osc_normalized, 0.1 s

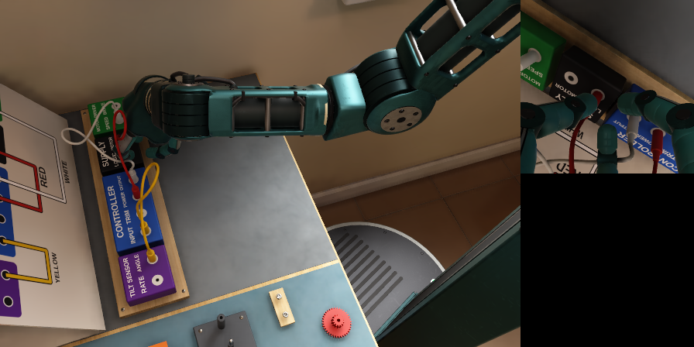R 441 353 83, 29 22 -93, -88 43 -17, 23, tips 0 -19 153, 17 10 153, -19 11 153. Base. Camera -5 544 757, 35 -39 -85, -68 -73 6

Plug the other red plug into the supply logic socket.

[-0.077, -0.095, 0.071, 0.037, -0.050, -0.002, 0.68, 0.000, -0.011, 0.002, 0.009, 0.005, 0.004, 0.000, 0.000, 0.000, 0.000, 0.000, 0.000]
